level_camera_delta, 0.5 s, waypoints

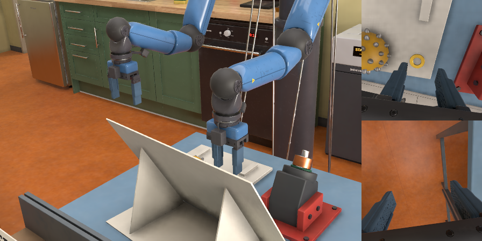R -211 520 1400, 0 100 0, 76 0 -65, 94. L 86 585 1031, 0 100 -1, 76 0 -65, 49. Camera 1449, -2 40 92, 100 6 0

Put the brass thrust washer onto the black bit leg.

R500499500 L492544500500500501503
